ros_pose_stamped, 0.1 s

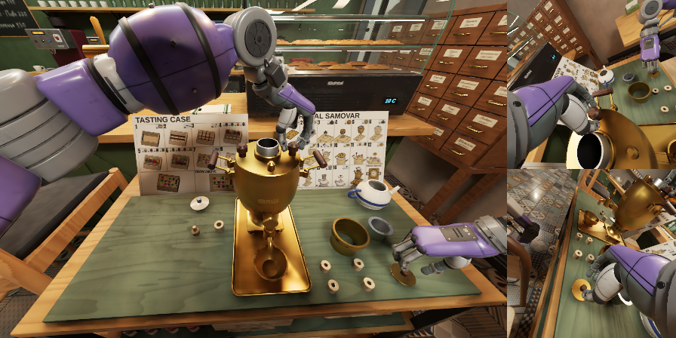R 316 -402 69, 0 0 -100, 46 89 0, 28, tips 15 26 124, 23 68 125, 6 68 126, -10 40 66. L 530 -151 286, 0 0 -100, -31 95 0, 24, tips 14 -28 124, 24 -68 125, 7 -65 125, -10 -43 56. Base. Head -8 37. Camera 195 -12 480, 79 -11 -60, -14 -99 0
right_pose: {position: {x: 0.3159, y: -0.4021, z: 0.0693}, orientation: {x: -0.236, y: -0.972, z: 0.000, w: 0.002}}
right_gripper: {position: 0.0275}
right_thumb: {thumb_x: 0.0150, thumb_y: 0.0255, thumb_z: 0.1245}
right_index: {index_x: 0.0233, index_y: 0.0680, index_z: 0.1254}
right_middle: {middle_x: 0.0058, middle_y: 0.0681, middle_z: 0.1255}
right_ring: {ring_x: -0.0098, ring_y: 0.0402, ring_z: 0.0661}
left_pose: {position: {x: 0.5302, y: -0.1508, z: 0.2861}, orientation: {x: 0.155, y: -0.988, z: 0.000, w: 0.000}}
left_gripper: {position: 0.0242}
left_thumb: {thumb_x: 0.0141, thumb_y: -0.0276, thumb_z: 0.1237}
left_index: {index_x: 0.0238, index_y: -0.0683, index_z: 0.1255}
left_middle: {middle_x: 0.0066, middle_y: -0.0652, middle_z: 0.1248}
left_ring: {ring_x: -0.0104, ring_y: -0.0432, ring_z: 0.0560}
base: {forward: 0.0000, left: 0.0000, turn_left: 0.000}
head: {pan: -0.139, tilt: 0.647}

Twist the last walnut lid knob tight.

right_pose: {position: {x: 0.3161, y: -0.4022, z: 0.0692}, orientation: {x: -0.236, y: -0.972, z: 0.000, w: 0.002}}
right_thumb: {thumb_x: 0.0151, thumb_y: 0.0256, thumb_z: 0.1245}
right_index: {index_x: 0.0234, index_y: 0.0681, index_z: 0.1261}
right_middle: {middle_x: 0.0058, middle_y: 0.0681, middle_z: 0.1256}
right_ring: {ring_x: -0.0098, ring_y: 0.0402, ring_z: 0.0662}
left_pose: {position: {x: 0.5302, y: -0.1508, z: 0.2860}, orientation: {x: 0.155, y: -0.988, z: 0.000, w: 0.000}}
left_gripper: {position: 0.0303}
left_thumb: {thumb_x: 0.0141, thumb_y: -0.0245, thumb_z: 0.1236}
left_index: {index_x: 0.0238, index_y: -0.0701, index_z: 0.1254}
left_middle: {middle_x: 0.0066, middle_y: -0.0698, middle_z: 0.1248}
left_ring: {ring_x: -0.0104, ring_y: -0.0422, ring_z: 0.0595}
